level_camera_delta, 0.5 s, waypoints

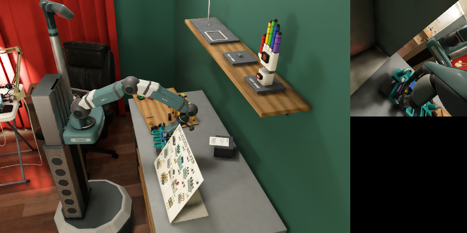R -17 1166 1406, 1 99 14, -99 2 -12, 22, tips 15 21 124, 15 71 125, 7 45 63. Base. Camera 1258, 0 58 81, 100 0 0

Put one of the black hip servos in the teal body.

R500502500500500500510t500493500i500508500m500498507 B500500500
